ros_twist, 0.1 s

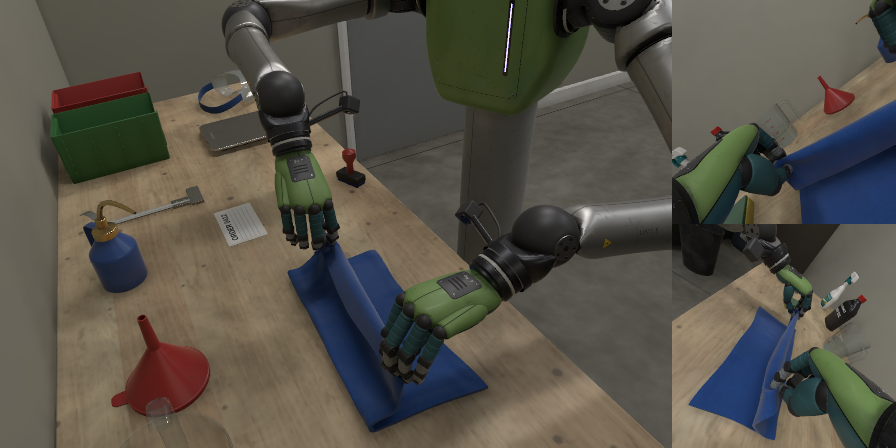R 577 29 997, 0 0 -100, 50 86 0, 0, tips 15 53 119, 29 53 125, 5 50 123, -12 49 122, -27 51 110. L 672 256 980, 47 -17 -87, -81 30 -50, 0, tips 16 -45 122, 16 -60 126, 3 -55 125, -12 -50 122, -28 -52 109. Camera 987 522 1476, -55 -61 -58, -70 71 -9

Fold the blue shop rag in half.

right_twist: {linear: {x: -0.041, y: 0.018, z: -0.057}, angular: {x: 0.00, y: 0.00, z: 0.00}}
right_gripper: {position: 0.000}
right_thumb: {thumb_x: 0.000, thumb_y: 0.000, thumb_z: 0.000}
right_index: {index_x: 0.000, index_y: 0.000, index_z: 0.000}
right_middle: {middle_x: 0.000, middle_y: 0.000, middle_z: 0.000}
right_ring: {ring_x: 0.000, ring_y: 0.000, ring_z: 0.000}
right_little: {little_x: 0.000, little_y: 0.000, little_z: 0.000}
left_twist: {linear: {x: -0.037, y: 0.016, z: -0.040}, angular: {x: 0.00, y: 0.00, z: 0.00}}
left_gripper: {position: 0.000}
left_thumb: {thumb_x: 0.000, thumb_y: 0.000, thumb_z: 0.000}
left_index: {index_x: 0.000, index_y: 0.000, index_z: 0.000}
left_middle: {middle_x: 0.000, middle_y: 0.000, middle_z: 0.000}
left_ring: {ring_x: 0.000, ring_y: 0.000, ring_z: 0.000}
left_little: {little_x: 0.000, little_y: 0.000, little_z: 0.000}
